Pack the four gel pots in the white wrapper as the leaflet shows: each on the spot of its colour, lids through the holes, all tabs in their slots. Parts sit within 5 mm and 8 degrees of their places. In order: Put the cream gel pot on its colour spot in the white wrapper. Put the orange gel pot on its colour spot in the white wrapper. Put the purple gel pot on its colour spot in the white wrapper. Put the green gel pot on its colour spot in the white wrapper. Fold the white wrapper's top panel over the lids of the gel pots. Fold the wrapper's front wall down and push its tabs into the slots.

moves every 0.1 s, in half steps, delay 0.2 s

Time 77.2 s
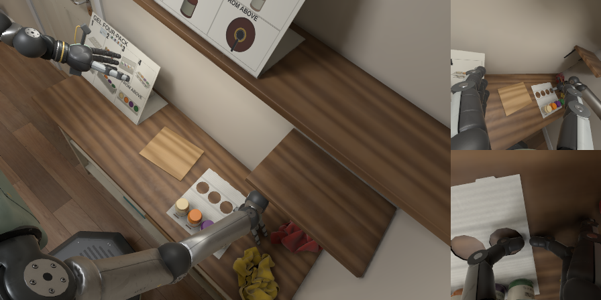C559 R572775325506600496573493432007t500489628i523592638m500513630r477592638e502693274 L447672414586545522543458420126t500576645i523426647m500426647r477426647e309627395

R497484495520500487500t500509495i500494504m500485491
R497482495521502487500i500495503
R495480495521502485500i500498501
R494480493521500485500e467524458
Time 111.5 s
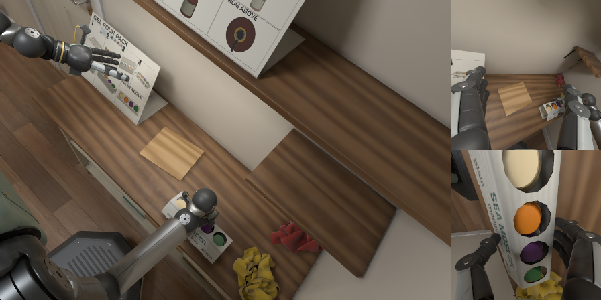C559 R525759317503600497568501573089t500447645i523554647m500554647r477554647e460713256 L447672414586545522543458420126t500576645i523426647m500426647r477426647e309628396

Rt500512500m500492500
Ri500493500r500492500
Rm500492501
Rt500512500i500492501m500491501r500491501
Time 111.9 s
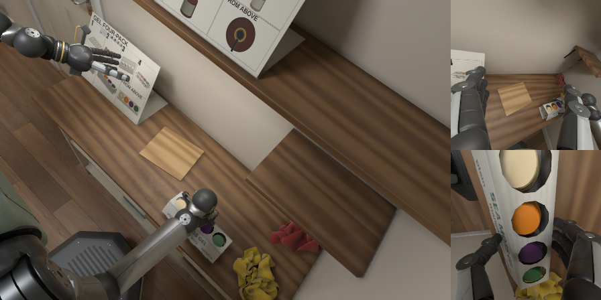C559 R525759317503600497568500573084t500449645i523551646m500551646r477552647e460713256 L447672414586545522543458420126t500576645i523426647m500426647r477426647e309628395

hold
hold
hold
hold
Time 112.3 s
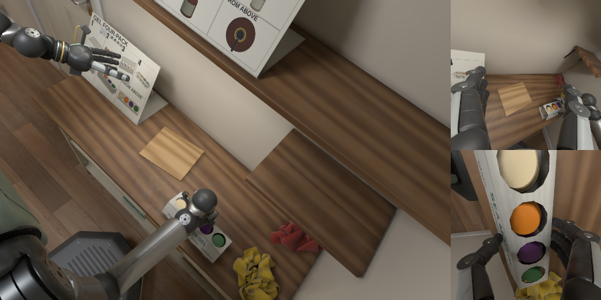C559 R525759317503600497568500573081t500451645i523549647m500549647r477550647e460713256 L447672414586545522543458420126t500576645i523426647m500426647r477426647e309628395

hold
hold
hold
hold
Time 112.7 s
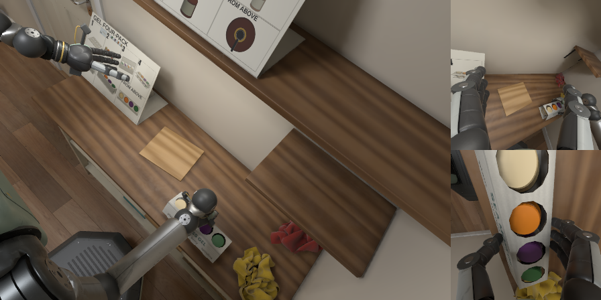C559 R525759317503600498568500573080t500451645i523548647m500549647r477549647e460713256 L447672414586545522543458420126t500576645i523426647m500426647r477426647e309628395

hold
hold
Rt500514499i500493500m500492500r500492500
Rt500515499i500492500r500491500
Rt500517498i500490499m500489499r500489499
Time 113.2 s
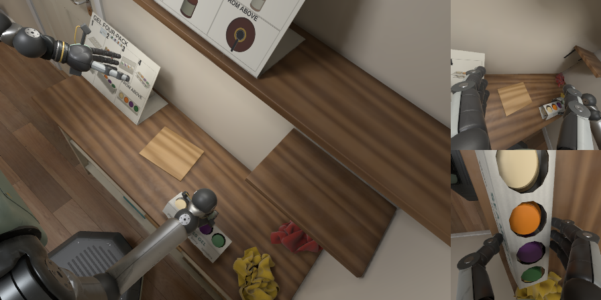C559 R525759317503600498568500573079t500451645i523548647m500548647r477549647e460713256 L447672414586545522543458420126t500576645i523426647m500426647r477426647e309628395

Ri500489499m500489499r500488499
Rt500516498i500488499m500487499r500487499
Rt500512499r500490500
Rt500507500i500493500m500493500r500494500
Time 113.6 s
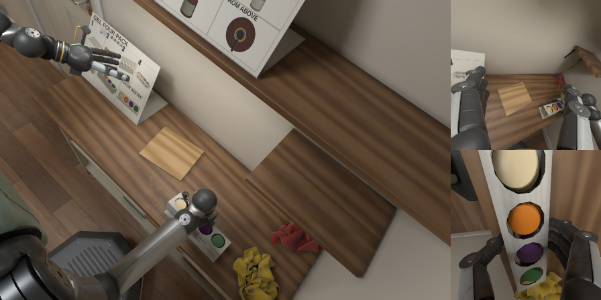C559 R525760317503600497569500573067t500459645i523544646m500544646r477544647e460713256 L447672414586545522543458420126t500576645i523426647m500426647r477426647e309628395

Rt500503500i500496500m500496500r500497500
Rt500501500i500497500m500497500r500498500
Rt500499500i500498500m500498500r500499500
hold
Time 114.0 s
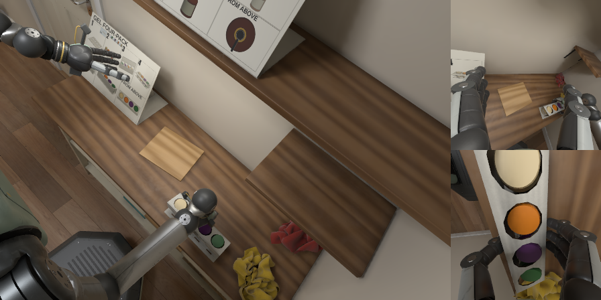C559 R525760317503600497569500573064t500460645i523541646m500542646r477542647e460713256 L447672414586545522543458420126t500576645i523426647m500426647r477426647e309628395

Rt500499500i500499500m500498500r500499500
Rt500501500m500498500r500499500
Ri500499500m500499500
Rt500502500
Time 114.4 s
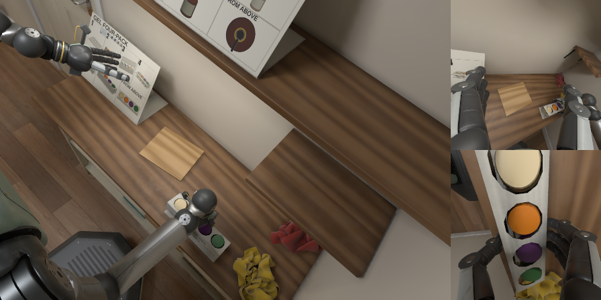C559 R524759317503600497569500573069t500455645i523542647m500542646r477543647e460713256 L447672414586545522543458420126t500576645i523426647m500426647r477426647e309628395

Rr500499500
hold
hold
hold
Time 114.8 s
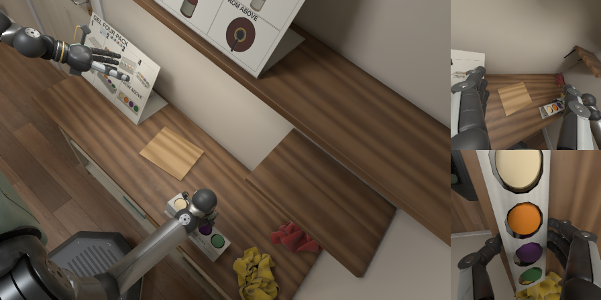C559 R524759317503600497569500573071t500454645i523543647m500543647r477544647e460713256 L447672414586545522543458420126t500576645i523426647m500426647r477426647e309628395

R501500498501500498500
R502502500503500497500
R500504498507500494500
R500506498508500492500
